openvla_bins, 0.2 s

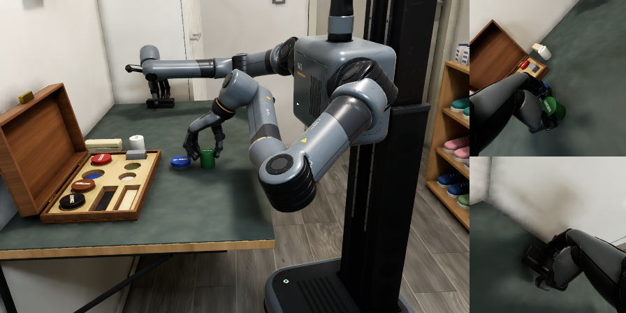R -318 -236 1670, 4 91 41, 6 -42 91, 54, tips 17 12 124, 27 82 125, 6 82 125, -16 82 121. L -78 -12 1127, 4 91 41, 97 6 -24, 37, tips 17 -20 123, 26 -73 125, 6 -73 124, -15 -71 121. Base. Camera 1296, -4 -91 -41

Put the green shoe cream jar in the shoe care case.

128 128 128 128 128 128 143 128 128 128 128 128 128 128 128 128 128 128 128 128 126 127 128 128 128 54 129 122 127 128 132 127 128 131 127 128 128 128 128 128 128
